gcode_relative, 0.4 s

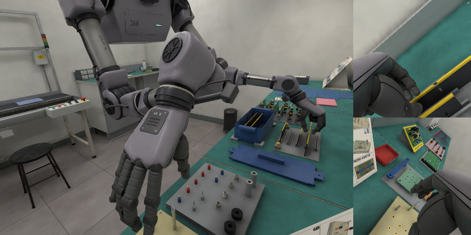R 466 -369 213, 0 0 -100, 11 -99 0, 96, tips 15 -12 123, 26 105 124, 5 106 125, -16 106 122, -40 102 103. L 633 367 67, 5 0 -100, -100 6 -5, 11, tips 15 -34 125, 22 -60 126, 5 -60 126, -11 -40 66, -27 -37 60. Base. Camera 621 -521 427, -59 72 -36, 79 62 -6

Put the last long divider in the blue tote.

T2 G91 G1 X0.0 Y0.0 Z0.0 A0.0 B0.0 C0.0 S0.0
T2 M100 (thumb) -0.1 -6.1 0.0
T2 M100 (index) -1.0 7.7 0.1
T2 M100 (middle) 0.0 6.0 0.0
